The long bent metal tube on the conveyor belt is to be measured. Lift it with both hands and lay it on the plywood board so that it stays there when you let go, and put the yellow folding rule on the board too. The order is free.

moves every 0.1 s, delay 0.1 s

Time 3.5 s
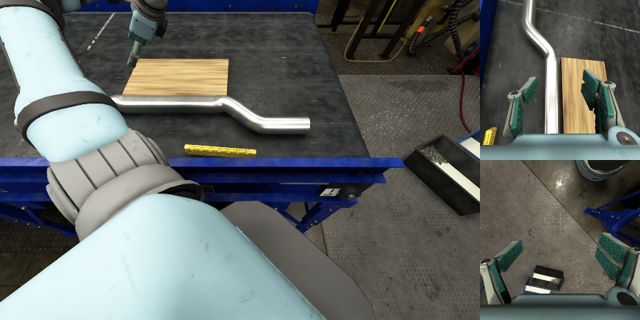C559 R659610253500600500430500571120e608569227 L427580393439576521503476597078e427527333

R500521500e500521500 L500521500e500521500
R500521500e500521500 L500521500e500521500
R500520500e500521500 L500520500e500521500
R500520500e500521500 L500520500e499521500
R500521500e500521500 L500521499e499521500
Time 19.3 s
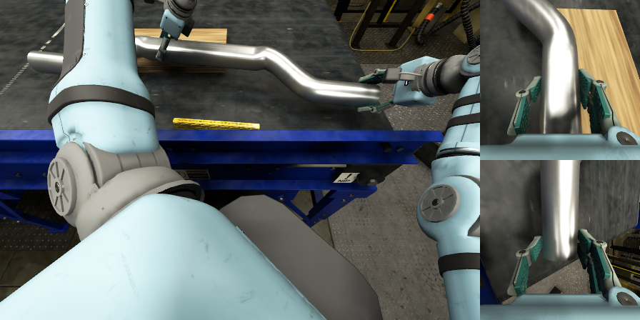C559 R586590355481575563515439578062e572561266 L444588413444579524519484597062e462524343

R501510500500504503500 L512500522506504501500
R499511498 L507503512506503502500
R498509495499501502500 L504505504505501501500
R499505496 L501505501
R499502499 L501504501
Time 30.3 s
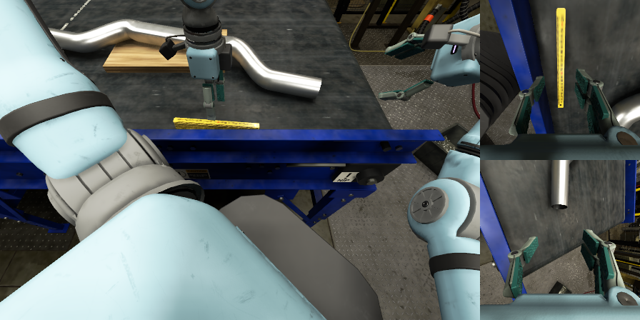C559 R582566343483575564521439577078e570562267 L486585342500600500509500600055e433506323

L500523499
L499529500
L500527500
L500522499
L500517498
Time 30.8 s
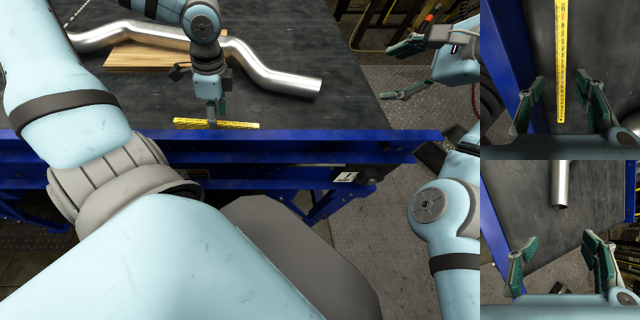C559 R582566343483575564521439577078e570562267 L486599342500600499510501600055e434514330

L500511499
L500506500
L500503500
hold
hold
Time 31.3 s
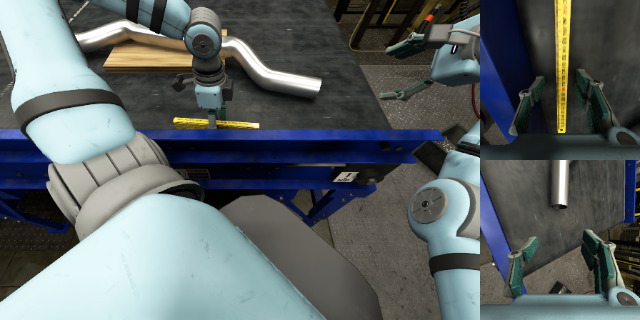C559 R582566343483575564521439577078e570562267 L486603342500600500509500600055e434516332

L500500500500501500485
hold
hold
hold
L500499500501500500460
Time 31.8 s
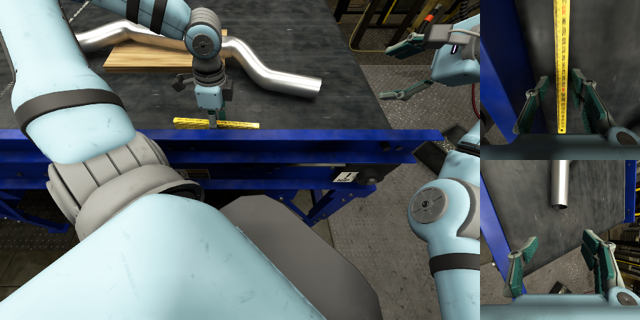C559 R582566343483575564521439577078e570562267 L486603342500600500510500599040e434517332

hold
hold
L500500499
L500499499
L500495499
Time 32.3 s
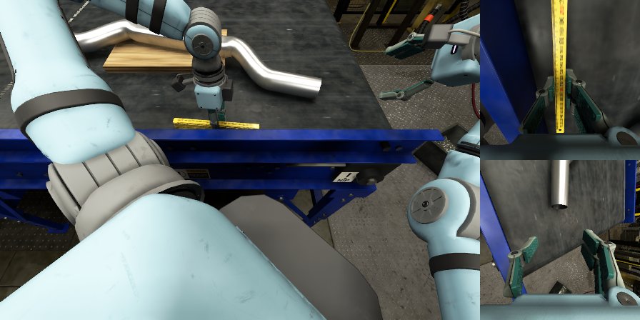C559 R582566343483575564521439577078e570562267 L486603342500600500510500599016e434516332

L500488500
L500479500
L500473499
L500477499499500500500
L500485500
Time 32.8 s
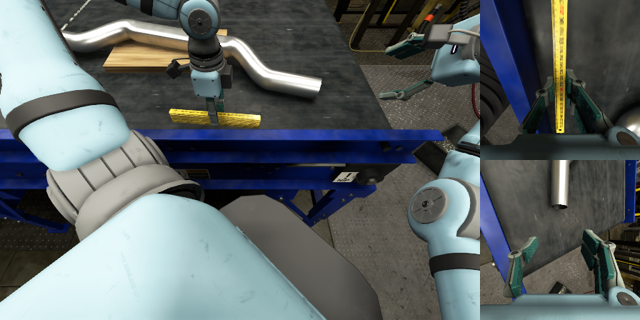C559 R582566343483575564521439577078e570562267 L486593342500600501510499599016e433512328

L500493500
hold
hold
hold
L500491500
L499482503
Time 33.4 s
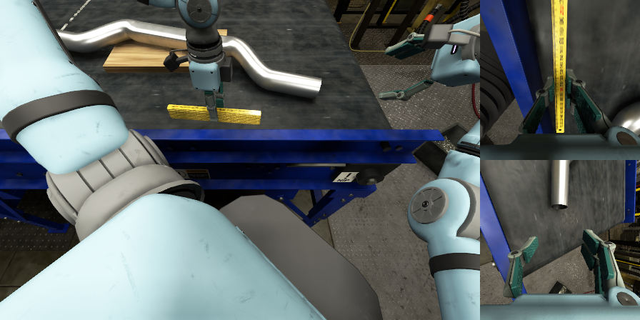C559 R582566343483575564521439577078e570562267 L486590342500600500510500599016e432510326

L491479515501499500500
L481481529502498500500
L473489541503498500500
L468497549504498501500
L467501551505498502500
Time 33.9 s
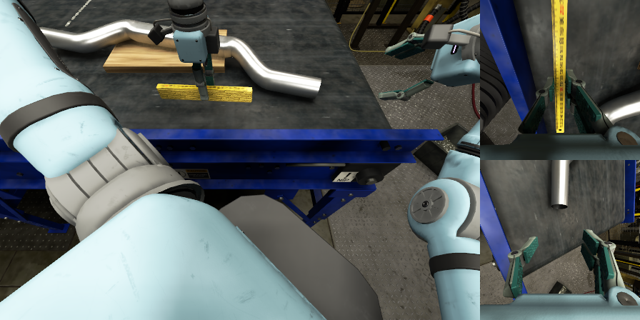C559 R582566343483575564521439576078e570562267 L479581354503600502508498600016e423520327

L467501550506498503500
L467500550506498503500
L467499550506497503500
L467499552506497502500
L468499551507498502500
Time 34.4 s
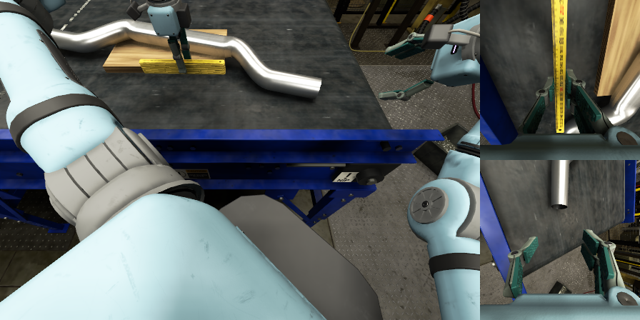C559 R582566343483575564521439576078e570562267 L461582381502600507505493600016e423528330

L469498548507498502500
L472498544506498501500
L476500539505498501500
L481503533505498502500
L487514523
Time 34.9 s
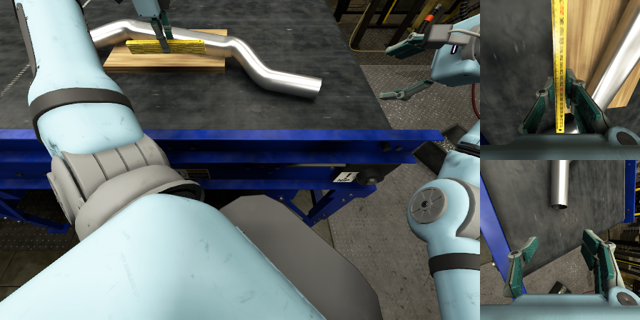C559 R582566343483575564521439576078e570563267 L445582405502599513501487599016e439523338

L492525515
L495526508502500501500
L498521503
L499514500
L500509499
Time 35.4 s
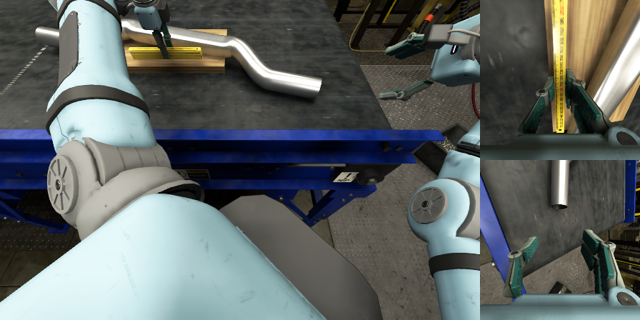C559 R582566343483575564521439577078e570562267 L441593413500599517501483599016e445531343

L500505499
L500503500
hold
L500500500501500500520
hold
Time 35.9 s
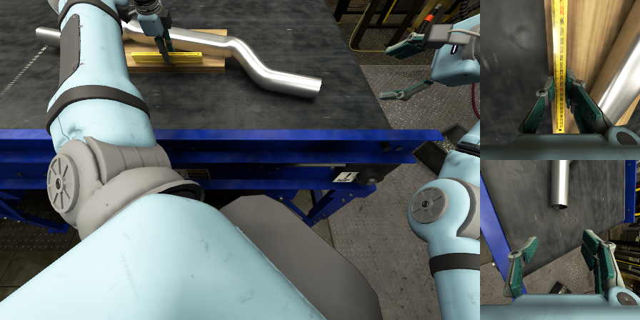C559 R582566343483575564521439577078e570562267 L441596413500599517501483599016e444532343

hold
hold
hold
hold
L500497499
L500493499
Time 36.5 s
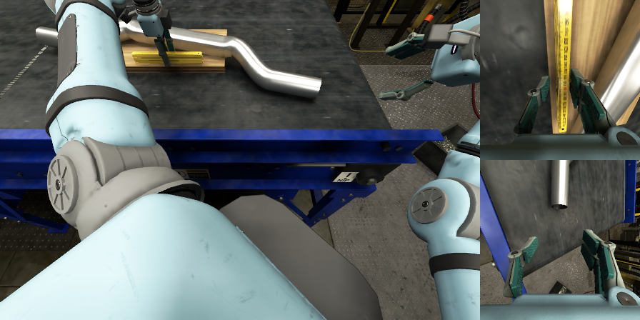C559 R582566343483575564521439577078e570562267 L441596413500598518501482598036e444532343

L500484498
L500476497
L501468493
L502463488499500500500
L504468480
